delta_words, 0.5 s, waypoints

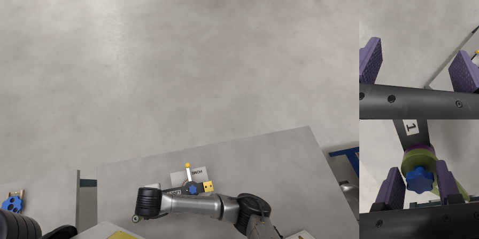R -93 724 -49, 0 100 0, 15 0 -99, 45. L -381 111 214, 44 62 65, 70 21 -68, 94. Base. Head 20 69. Camera 898, 0 93 36, 100 0 0

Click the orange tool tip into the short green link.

R right 17 up 32 near 6 ccw 2 L right 0 B500500500
